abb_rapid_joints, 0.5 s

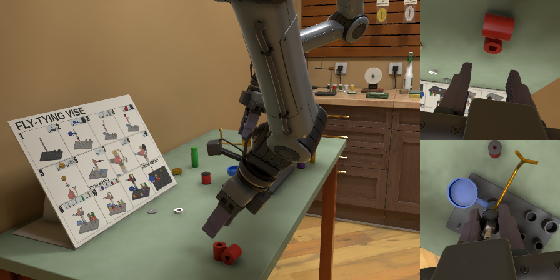R joints -8 47 -37 119 -37 -54 62, 303 -190 152, 30 17 -94, 49 -87 0, 25. L joints 34 55 -123 106 40 -40 -112, 264 248 75, 55 -13 -82, 23 97 0, 48. Torso joints 704. Base. Camera 58 954 424, 29 -93 -24, -96 -29 -3
T_ROB_R: MoveAbsJ [-8.4,47.5,-37.0,119.1,-36.5,-54.0,61.9], vmax, fine, tool0;
T_ROB_R: g_MoveTo 24.6;
T_ROB_L: MoveAbsJ [34.0,54.6,-123.3,105.7,39.6,-40.4,-112.4], vmax, fine, tool0;
T_ROB_L: g_MoveTo 47.6;
Set_torso [704.3];
Set_base [0.0,0.0,0.0];

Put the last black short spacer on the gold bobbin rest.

T_ROB_R: MoveAbsJ [-8.6,47.5,-37.6,118.5,-34.9,-53.6,60.6], vmax, fine, tool0;
T_ROB_R: g_MoveTo 0.0;
Set_base [0.0,0.2,0.0];
